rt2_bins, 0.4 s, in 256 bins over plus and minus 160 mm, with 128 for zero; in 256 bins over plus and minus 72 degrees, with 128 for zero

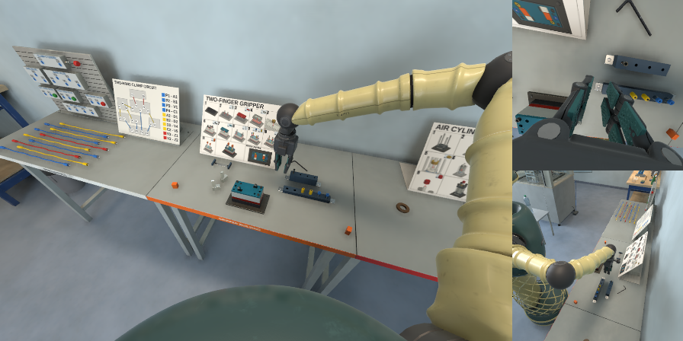R 723 -184 124, 1 0 -100, -51 -86 0, 26. Base. Head -6 45. Camera 131 -9 706, 70 -7 -71, -11 -99 0

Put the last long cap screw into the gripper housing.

0 134 101 119 128 128 93 192 128 128 128 128 128
